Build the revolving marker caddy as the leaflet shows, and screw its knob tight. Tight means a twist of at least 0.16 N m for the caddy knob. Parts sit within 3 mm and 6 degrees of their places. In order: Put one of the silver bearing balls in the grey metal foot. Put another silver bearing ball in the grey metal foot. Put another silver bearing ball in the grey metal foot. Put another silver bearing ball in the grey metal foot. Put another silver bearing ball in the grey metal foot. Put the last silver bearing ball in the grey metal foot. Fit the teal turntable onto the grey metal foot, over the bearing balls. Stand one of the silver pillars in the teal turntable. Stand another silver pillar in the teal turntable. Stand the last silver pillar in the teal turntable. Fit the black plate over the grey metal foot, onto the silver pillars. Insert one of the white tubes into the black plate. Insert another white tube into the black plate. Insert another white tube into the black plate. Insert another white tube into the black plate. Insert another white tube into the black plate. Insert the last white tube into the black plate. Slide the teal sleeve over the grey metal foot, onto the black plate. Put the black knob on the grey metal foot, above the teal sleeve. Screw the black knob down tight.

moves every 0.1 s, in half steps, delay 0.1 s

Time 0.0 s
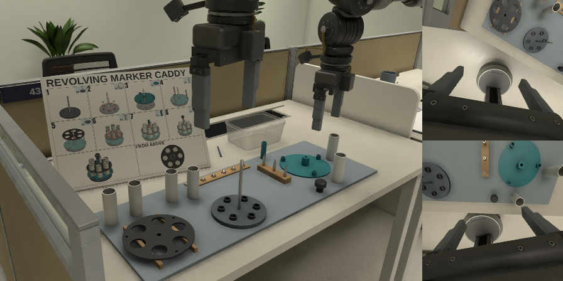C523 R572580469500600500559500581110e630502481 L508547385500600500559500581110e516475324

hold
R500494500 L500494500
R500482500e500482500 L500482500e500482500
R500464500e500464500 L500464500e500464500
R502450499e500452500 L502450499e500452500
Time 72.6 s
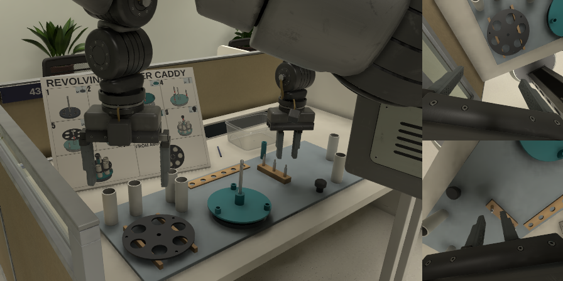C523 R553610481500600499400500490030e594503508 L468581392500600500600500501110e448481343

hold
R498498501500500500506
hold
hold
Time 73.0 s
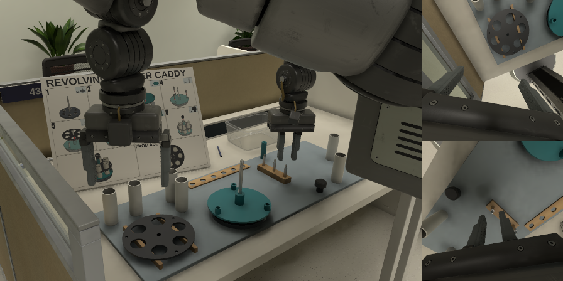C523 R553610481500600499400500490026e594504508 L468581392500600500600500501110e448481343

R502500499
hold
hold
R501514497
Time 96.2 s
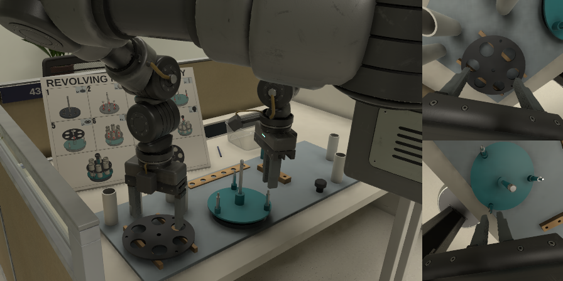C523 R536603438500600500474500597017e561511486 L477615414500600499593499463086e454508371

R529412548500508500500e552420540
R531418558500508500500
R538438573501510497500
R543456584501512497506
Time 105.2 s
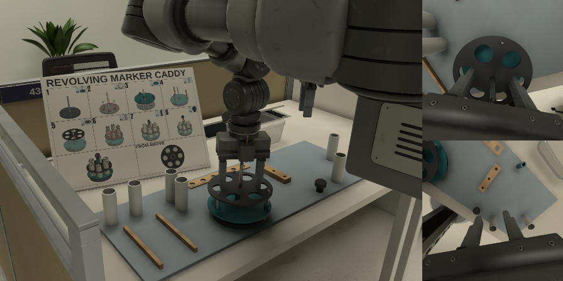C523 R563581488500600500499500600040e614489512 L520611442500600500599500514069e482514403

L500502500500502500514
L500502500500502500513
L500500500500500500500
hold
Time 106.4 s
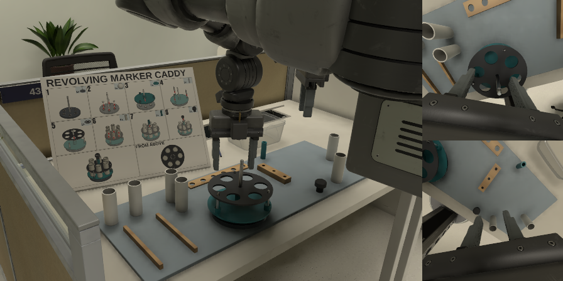C523 R563581488500600500499500600040e614489512 L514599446500600500599500513068e480504403

L401500506500504500492
L405504479
L414508463500502500500
L442516466500502500500
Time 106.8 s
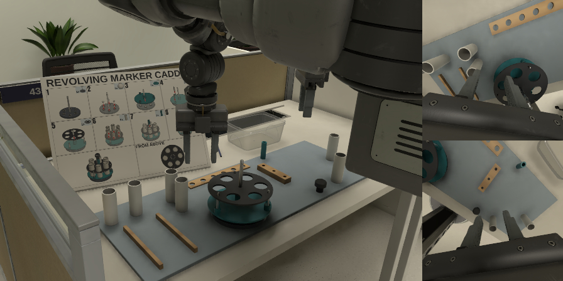C523 R563581489500600499499501600040e614489512 L494599449500600500599500511048e474503397

L468520480
L490516492
L497506499501500502503
hold
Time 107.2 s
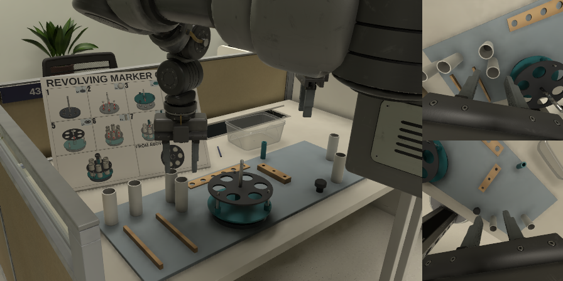C523 R563581488500600500499500600040e614489512 L486602444500600500600500510048e469505392

L500498500500500500500
L499498498500500500495
L500500500
hold
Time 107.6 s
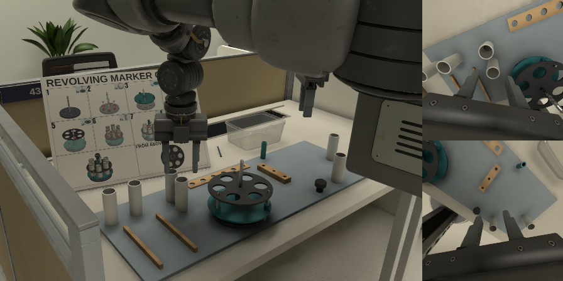C523 R563581488500600500499500600040e614489512 L486602444500600500600500509051e469505392

hold
hold
L502512499e502500503
L502524499
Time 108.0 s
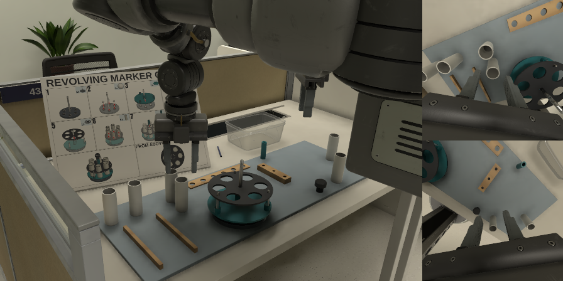C523 R563581488500600500499500600040e614489512 L486602444500600500600500510046e469505392

L502534499
L502536499
L502536499
L502528499
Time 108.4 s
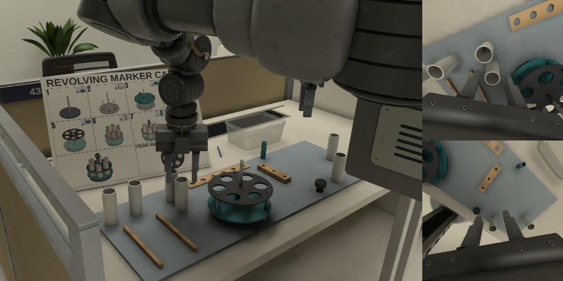C523 R563581488500600500499500600040e614489512 L487609444500600500600500509046e470508393

L500514500
L500506500
hold
L500500500500500500478
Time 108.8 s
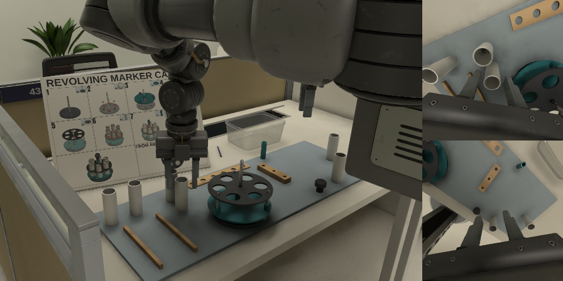C523 R563581488500600500499500600040e614489512 L487612444500600500600500510046e470512394

hold
hold
hold
L500496500500500500492
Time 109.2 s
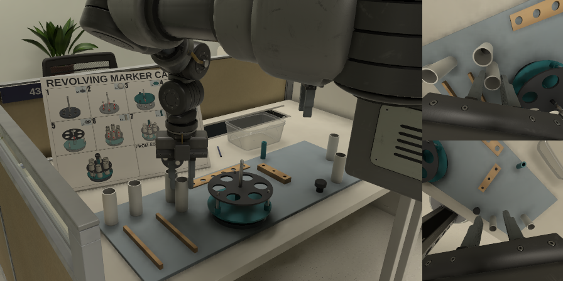C523 R563581488500600500499500600040e614490512 L487612444500600500600500510029e470511394

L502482499
L505462497
L517434493
L529412490e496434493
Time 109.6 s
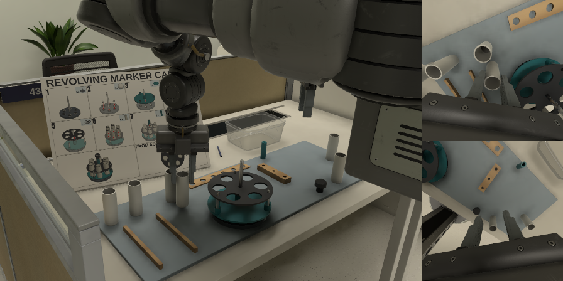C523 R563581488500600499499501600040e614490512 L487607443500600500600500510029e470509393

L543400481
L551404469
L559434447
L569462433
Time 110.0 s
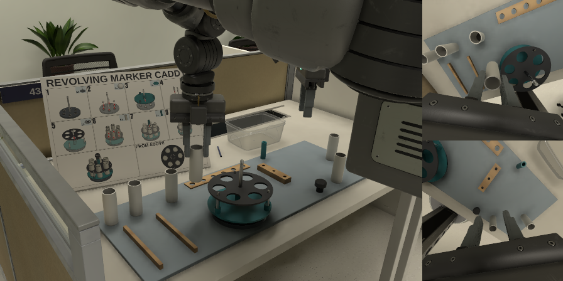C523 R563581488500600499499501600040e614489512 L496588439499600501600501510029e468496391

L587486450e511486509
L602498481
L607516506
L601530515
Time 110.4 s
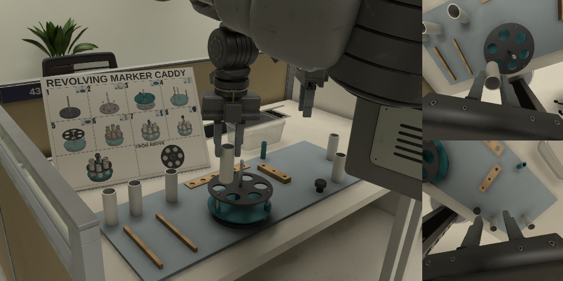C523 R563581488500600500499500600040e614489512 L514585431500600500600500510029e471492393

L571536510499500498500
L540534500
L516522495
L505508497
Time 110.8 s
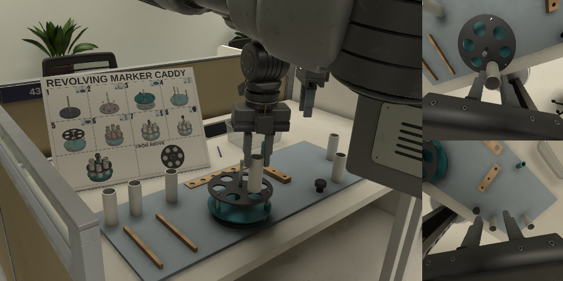C523 R563581489500600499499501600040e614489512 L527592432500600499600500510029e480498402

hold
hold
L500506500
L500512500
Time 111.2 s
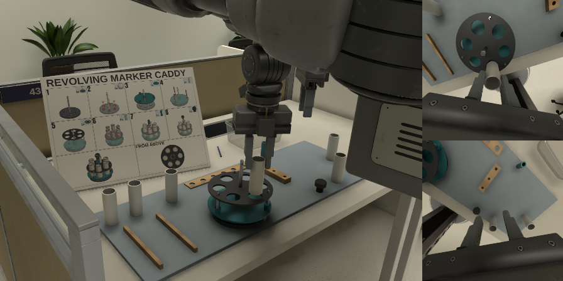C523 R563581488500600499499501600040e614489512 L527593432500600500600500510029e481500402

L500516500
L500520500
L500532500
L500544500
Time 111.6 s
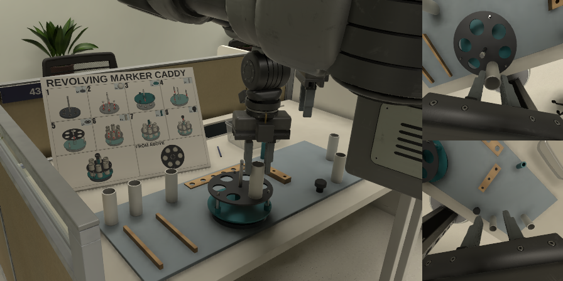C523 R563581488500600500499500600040e614489512 L527596432500600500600500509029e481502403

L499542498
L499532498
L500522500
L500516500e503506505
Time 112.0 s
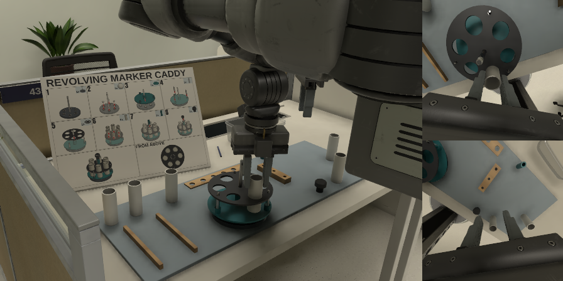C523 R563581488500600500499500600040e614489512 L527604432500600500600500509029e481508403

L500508500
L500502500500500500515
L500500500500500500508
hold
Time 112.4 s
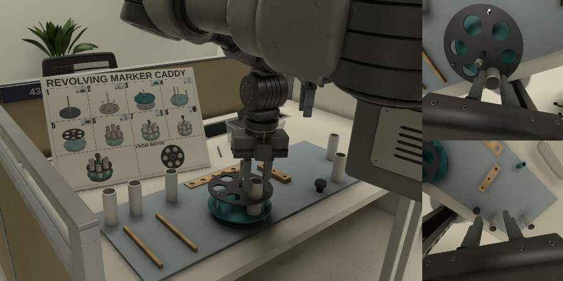C523 R563581488500600500499500600040e614490512 L527606433500600500600500510029e482509404

hold
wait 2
L502496499
L502484499
L500466500
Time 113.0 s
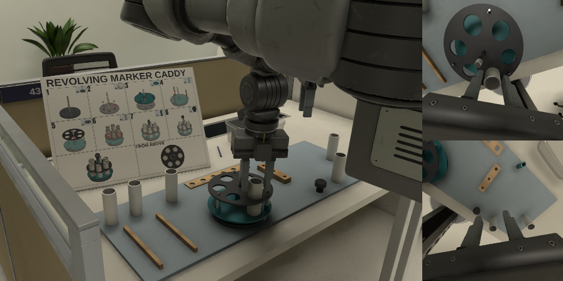C523 R563581488500600500499500600040e614490512 L527606432500600500600500509037e482509404

L496438501500502500500
L486414504500504500505
L464412514500514500500
L441430527500524500500
